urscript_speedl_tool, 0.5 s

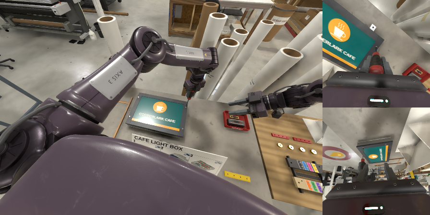R 348 453 283, -67 71 22, -31 0 -95, 47. L 188 543 445, -1 100 0, 95 1 30, 29. Base. Head 23 57. Camera 1628, 0 84 54, 100 0 0

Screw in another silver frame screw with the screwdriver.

speedl(in_tool([0.000, -0.001, 0.000, 0.00, 0.00, 0.00]), a=5) # right
rq_move(147) # right
speedl(in_tool([-0.004, -0.001, 0.001, 0.00, 0.00, 1.95]), a=5) # left
rq_move(254) # left
set_base([0.000, 0.000, 0.000])
set_head([0.00, 0.00])
